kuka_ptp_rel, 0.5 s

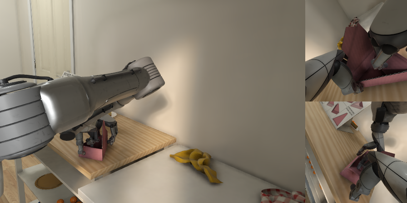R joints 95 22 -110 113 39 -72 115, 566 94 40, 7 -10 -99, 97 23 4, 34, tips 14 16 125, 16 86 127, 7 47 80, -11 44 71. L joints 51 36 -42 90 76 -69 -25, 692 100 34, 0 0 -100, -28 96 0, 38, tips 12 -13 134, 24 -79 135, 8 -56 138, -11 -61 131. Torso joints 756. Base. Camera -103 -596 527, 84 48 -27, 51 -86 6

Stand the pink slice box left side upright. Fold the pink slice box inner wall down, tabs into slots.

R: PTP_REL {A1 0.12, A2 0.15, A3 0.71, A4 -0.54, A5 2.61, A6 1.30, A7 -1.70}
R: GRIP(34.2)
L: GRIP(23.1)
L: SET_middle({middle_x 0.1, middle_y 0.2, middle_z 0.7})
